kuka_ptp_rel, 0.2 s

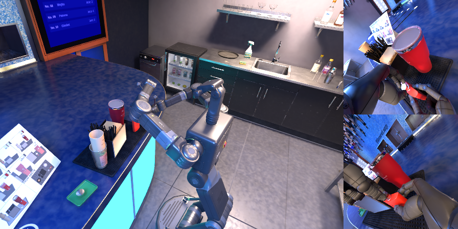R joints 88 42 -106 97 18 11 154, 507 5 79, -22 95 -20, 97 20 -11, 15, tips 16 31 124, 26 60 125, 7 62 125, -10 43 55, -22 42 51. L joints 112 -1 -103 68 91 -115 136, 499 20 139, 0 0 -100, -27 -96 0, 12, tips 15 -32 124, 24 -61 125, 7 -57 126, -10 -41 60, -21 -40 55. Torso joints 395. Base. Camera -227 844 948, 39 -71 -59, -85 -52 7

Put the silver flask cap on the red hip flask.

R: GRIP(0.1)
L: PTP_REL {A1 -0.10, A2 0.07, A3 -0.03, A4 0.11, A5 -0.06, A6 0.07, A7 0.08}
L: GRIP(0.1)
